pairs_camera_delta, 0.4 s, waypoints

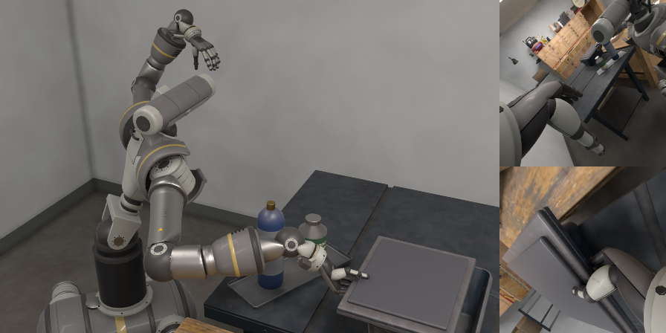R 273 275 1427, 97 0 -23, 9 91 41, 15, tips 12 24 104, 17 51 105, 3 51 105, -11 51 102, -23 52 91. L -168 -362 2203, 14 94 30, -64 -14 76, 81, tips 13 10 103, 18 -89 104, 3 -90 105, -11 -90 102, -24 -88 86. Camera 1049, -1 -89 -45

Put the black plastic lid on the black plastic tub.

R: position x=+0 y=+2 z=+1 rotation rx=+0.0 ry=+0.1 rz=-0.2 grip=-14 thumb thumb_x=+4 thumb_y=+39 thumb_z=-22 index index_x=+0 index_y=-23 index_z=-11 middle middle_x=+0 middle_y=-11 middle_z=-5 ring ring_x=+1 ring_y=-6 ring_z=-2 little little_x=+0 little_y=+0 little_z=+0 | L: position x=+0 y=+0 z=+0
